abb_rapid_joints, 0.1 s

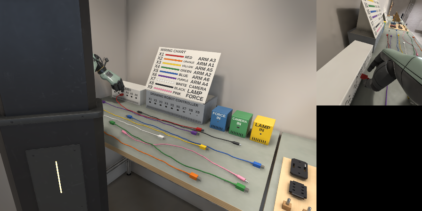R joints 10 36 66 -43 -103 131, 675 -272 92, 34 -32 -88, -77 -63 -7, 16, tips 19 32 149, 20 81 150, 8 53 84, -14 48 78. Torso joints 702. Base. Camera -678 -115 493, 89 -30 -36, -30 -95 4
MoveAbsJ [10.2,36.0,66.1,-42.7,-103.5,130.8], vmax, fine, tool0;
g_MoveTo 16.1;
Set_thumb [18.9,31.8,148.7];
Set_index [20.5,81.2,150.0];
Set_middle [8.1,52.8,84.0];
Set_ring [-13.6,48.0,77.9];
Set_torso [701.7];
Set_base [0.0,0.0,0.0];

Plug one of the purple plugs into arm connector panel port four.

MoveAbsJ [9.9,30.2,78.2,-43.3,-101.5,119.9], vmax, fine, tool0;
Set_thumb [19.0,31.7,148.7];
Set_index [20.8,81.1,150.0];
Set_middle [8.1,52.8,86.3];
Set_ring [-13.7,48.2,79.3];
Set_base [0.1,0.0,0.0];
